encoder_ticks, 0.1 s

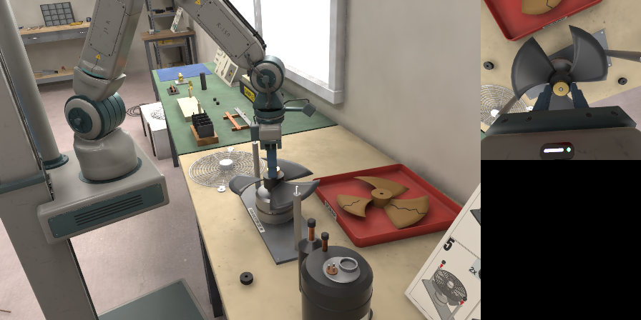R joints 48 24 6 117 -5 39 -5, 384 -298 144, -1 0 -100, -55 -83 0, 38. Torso joints 514. Camera -35 -970 560, 40 80 -44, 87 -48 -8
2589,2325,2119,3375,1996,2496,1992,38,514

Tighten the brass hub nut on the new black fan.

2659,2330,2204,3376,1940,2497,1672,38,514
